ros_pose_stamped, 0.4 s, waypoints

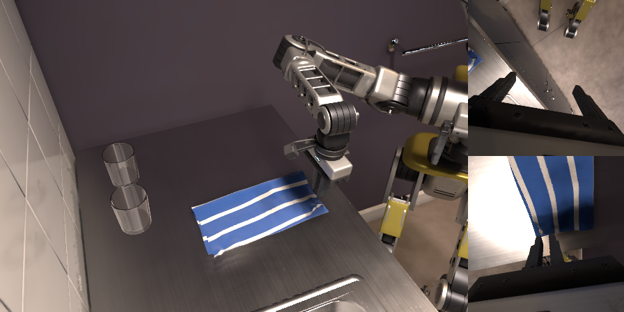R 386 -325 976, -5 -6 -100, -68 -73 8, 13. L 337 -55 1102, 0 0 -100, 0 100 0, 110. Camera 1040 -223 1637, -68 -33 -66, -41 91 -3
right_pose: {position: {x: 0.3856, y: -0.3246, z: 0.9757}, orientation: {x: 0.930, y: -0.365, z: -0.012, w: 0.037}}
right_gripper: {position: 0.0131}
left_pose: {position: {x: 0.3368, y: -0.0550, z: 1.1017}, orientation: {x: 0.000, y: -1.000, z: 0.000, w: 0.000}}
left_gripper: {position: 0.1100}

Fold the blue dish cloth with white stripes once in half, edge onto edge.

right_pose: {position: {x: 0.3816, y: -0.3228, z: 0.9351}, orientation: {x: 0.929, y: -0.370, z: 0.000, w: 0.002}}
right_gripper: {position: 0.0281}
left_pose: {position: {x: 0.3370, y: -0.0548, z: 1.1015}, orientation: {x: 0.000, y: -1.000, z: 0.000, w: 0.000}}
